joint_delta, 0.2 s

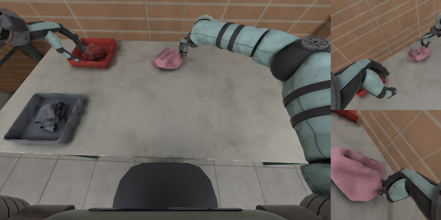R joints 99 39 -87 60 87 -51 51, 734 -93 53, 6 2 -100, 96 27 6, 0, tips 14 36 102, 19 47 104, 3 46 104. L joints 88 104 -62 123 105 -56 71, 514 274 220, 8 -34 -94, -100 0 -8, 35, tips 12 -15 104, 18 -63 105, 3 -64 105. Torso joints 158. Base. Head 0 49. Camera 192 1 450, 46 0 -89, 0 -100 0

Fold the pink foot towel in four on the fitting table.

R515512491527481498535500t501516492i498487494m501494497 L500500500500500500500501t500500500m500500500 B500500500
